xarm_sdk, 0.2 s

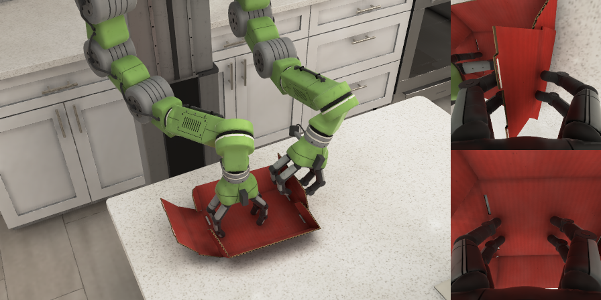R 489 -58 18, 1 1 -100, 6 100 1, 80, tips 19 -48 146, 18 48 147, -18 48 147, -18 -47 146. L 497 72 69, -2 -40 -92, 6 92 -40, 30, tips 18 29 132, 18 -17 128, -18 -17 128, -18 23 130. Base. Camera 1230 -397 923, -71 30 -64, 41 91 -3
right.set_servo_cartesian([488.8, -58.5, 17.5, 179.5, 0.8, 176.8])
right.set_gripper_position(542)
right.move_thumb(18.5, -48.1, 146.5)
right.move_index(18.4, 48.3, 146.9)
right.move_middle(-18.4, 47.7, 146.6)
right.move_ring(-18.4, -47.2, 146.5)
left.set_servo_cartesian([497.4, 72.0, 69.0, -156.6, 0.1, 176.4])
left.set_gripper_position(199)
left.move_thumb(18.2, 28.8, 132.1)
left.move_index(18.4, -16.8, 128.5)
left.move_middle(-18.4, -17.0, 128.4)
left.move_ring(-18.4, 23.3, 129.5)
base.move(0.0, 0.0, 0.0)

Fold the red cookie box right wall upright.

right.set_servo_cartesian([486.2, -59.7, 3.0, 180.0, 0.1, 176.6])
right.set_gripper_position(619)
right.move_thumb(19.0, -49.6, 146.1)
right.move_index(18.4, 60.1, 146.3)
right.move_middle(-18.4, 48.3, 146.9)
right.move_ring(-18.4, -54.4, 147.4)
left.set_servo_cartesian([504.1, 107.6, 102.3, -161.7, -0.2, 176.4])
left.set_gripper_position(197)
left.move_thumb(18.2, 29.7, 132.6)
left.move_index(18.4, -17.6, 128.4)
left.move_middle(-18.4, -17.9, 128.4)
left.move_ring(-18.4, 26.5, 130.0)
base.move(0.0, 0.1, 0.0)
